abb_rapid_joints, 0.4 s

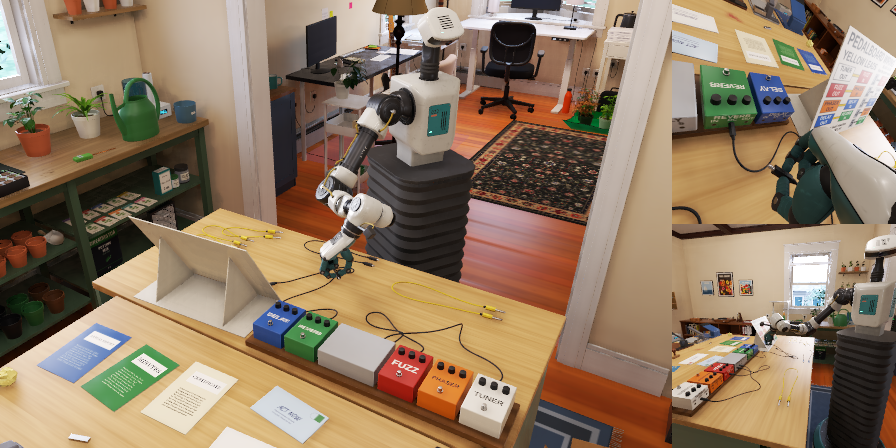R joints 9 41 99 8 -109 98, 382 -534 116, 7 7 -99, -19 -98 -8, 0, tips 17 35 106, 18 57 108, 6 45 63, -10 42 56, -22 41 51. Torso joints 430. Base. Camera 1642 -1120 1051, -80 37 -48, 42 91 0
MoveAbsJ [8.8,41.1,99.3,8.4,-109.4,97.9], vmax, fine, tool0;
g_MoveTo 0.3;
Set_thumb [17.5,35.5,106.1];
Set_index [18.5,56.5,107.5];
Set_middle [6.5,45.0,63.0];
Set_ring [-9.9,42.5,56.4];
Set_little [-21.8,41.4,51.1];
Set_torso [430.0];
Set_base [0.0,0.0,0.0];

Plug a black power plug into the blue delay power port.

MoveAbsJ [12.0,40.8,90.3,10.9,-112.3,107.9], vmax, fine, tool0;
g_MoveTo 0.0;
Set_thumb [18.8,41.9,103.1];
Set_index [19.4,49.2,103.4];
Set_middle [6.5,44.3,63.6];
Set_ring [-10.0,42.3,56.5];
Set_little [-21.4,41.0,51.5];
Set_base [0.1,0.0,0.0];
